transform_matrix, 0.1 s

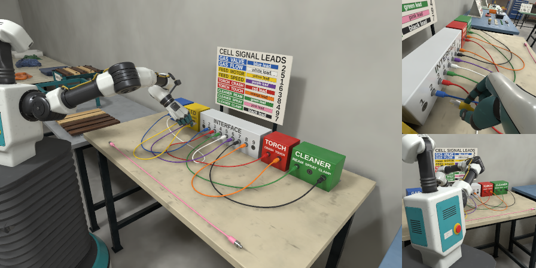R 428 -624 93, 40 -30 -87, -60 -80 0, 3, tips 16 34 124, 16 58 126, 7 45 62, -10 43 55, -22 42 51. Base. Camera -697 -1022 587, 87 26 -42, 29 -96 1
matrix: 0.693 -0.601 0.398 0.428 -0.520 -0.799 -0.301 -0.624 0.499 0.002 -0.866 0.093; gripper: 0.003; thumb: 0.016 0.034 0.124; index: 0.016 0.058 0.126; middle: 0.007 0.045 0.062; ring: -0.010 0.043 0.055; little: -0.022 0.042 0.051
base: 0.000 0.000 0.000

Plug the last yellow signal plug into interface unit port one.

matrix: 0.709 -0.577 0.406 0.433 -0.500 -0.817 -0.288 -0.626 0.498 0.001 -0.867 0.091; gripper: 0.000; thumb: 0.018 0.046 0.121; index: 0.018 0.047 0.122; middle: 0.006 0.045 0.062; ring: -0.010 0.044 0.055
base: 0.000 0.000 0.001
